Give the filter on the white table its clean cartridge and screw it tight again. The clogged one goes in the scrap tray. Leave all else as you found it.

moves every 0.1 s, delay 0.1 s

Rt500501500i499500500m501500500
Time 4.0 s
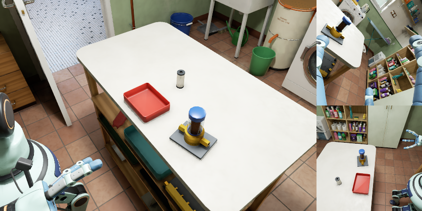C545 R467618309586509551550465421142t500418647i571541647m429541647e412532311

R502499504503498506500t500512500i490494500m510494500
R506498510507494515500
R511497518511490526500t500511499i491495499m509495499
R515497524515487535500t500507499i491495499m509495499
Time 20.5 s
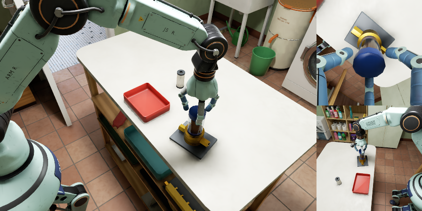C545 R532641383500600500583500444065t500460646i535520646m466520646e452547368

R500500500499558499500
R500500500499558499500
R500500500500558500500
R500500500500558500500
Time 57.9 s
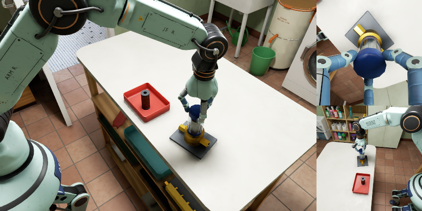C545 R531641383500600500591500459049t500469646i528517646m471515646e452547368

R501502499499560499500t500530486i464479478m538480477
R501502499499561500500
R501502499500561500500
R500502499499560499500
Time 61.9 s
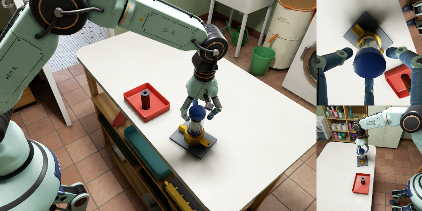C545 R532641383500600500407500537065t500460646i535520646m465520646e452547368

R500500500500498500500
hold
hold
R500500500500503500500t500505500i496498500m504498500
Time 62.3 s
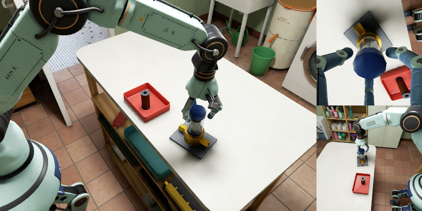C545 R532641383500600500406500533065t500460646i535520646m465520646e452547368

R500500500500506500500
R500500500500505500500m504498500
R500500500500504500500t500505500i496498500m504498500
R500500500500512500500i496498500m504498500
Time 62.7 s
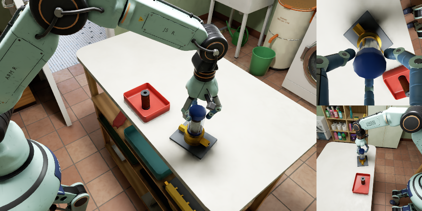C545 R532641383500600500408500539057t500464646i532519646m468518646e452547368

R500500500500524500500t500505500m504498500
R500500500499540500500t500501500i500500501m500499500
R500500500499552500500t500512496i485492495m514491495
R499500500499558500500t500523490i471483486m528483486
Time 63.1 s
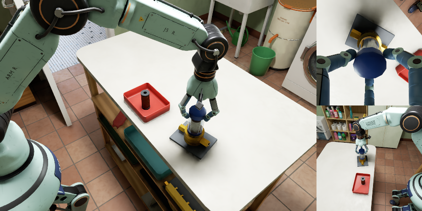C545 R532641383500600500434500575054t500466647i531518647m470517647e452547368

R499500500500560499500t500532485i462478477m537479478
R500500500500559499500
R500500500499560500500
R500500501499561500500
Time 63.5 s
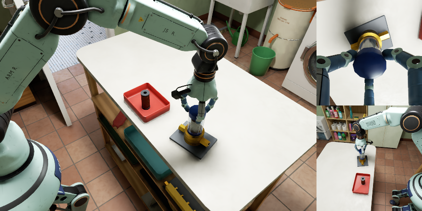C545 R532642383500600500517500599049t500468646i529517646m472516646e452547368

R500500501500560500500
R500500501500559500500
R500500501499560500500
R500500501499560500500
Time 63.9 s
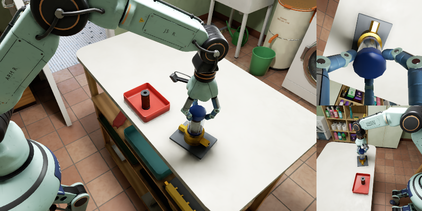C545 R532642383500600500588500548049t500468646i529516646m472516646e452548368

R500500501499560499500
R501499501499559499500
R501499501499560500500
R501500501500560500500
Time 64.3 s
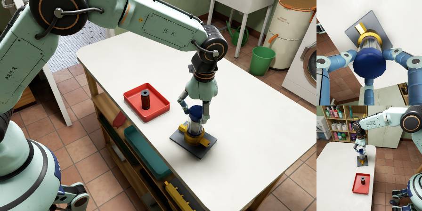C545 R531642383500600500592500462049t500468646i529517646m472515646e452547368

R501500501499560499500
R501499501499561500500
R501499501499560500500
R501500500499559500500
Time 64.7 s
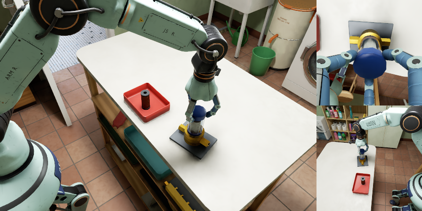C545 R531642383500600500538500408049t500468646i529517646m472516646e452548368

R501500500499560499500
R501499500499560499500
R501499500499556500500
R501499499500535500500
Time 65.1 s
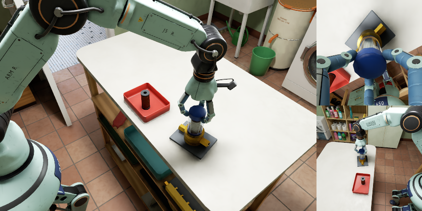C545 R531642383500600500443500418049t500468646i529517646m472516646e452547368

R501499499500512500500
hold
hold
R500499499500503500500t500523491i472482486m529485486
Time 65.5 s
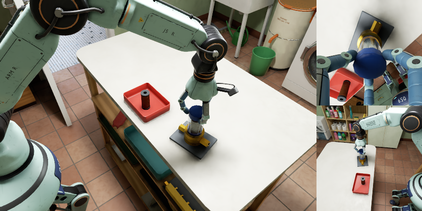C545 R532642383500600500427500431049t500468646i529517646m472516646e452547368

R500499499500505500500t500508498i490493497m511494497
Rt500499500i501501500m499500500
R501500499500495500500t500497500i502502500m497501500
R501500499500476500500t500496500i504503500m496502500
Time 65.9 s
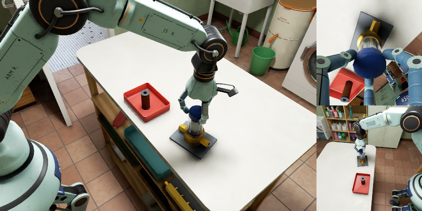C545 R532642383500600501425501434053t500466646i530518646m470516647e452547368

R500500500500457500500t500494500i505502500m496504500
R500500500500446500500i504501500m496504500
R500500500500442501500m498502500
R500500500501442501500
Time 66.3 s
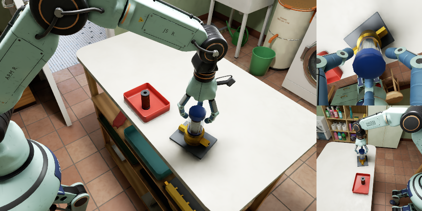C545 R532642383500600500480500402064t500461646i534520646m465520647e452547368

R500500500501442500500
R500500500501442500500
R500500500500442500500
R500500500500442500500
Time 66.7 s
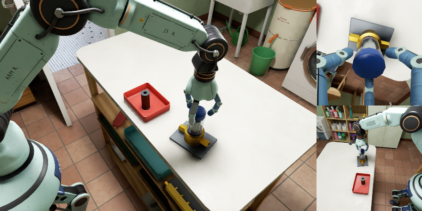C545 R532642383500600500562500421065t500460646i535520646m465520647e452548368

R500500500501441501500
R500500500501442501500
R500500500500442500500
R500500500500442500500
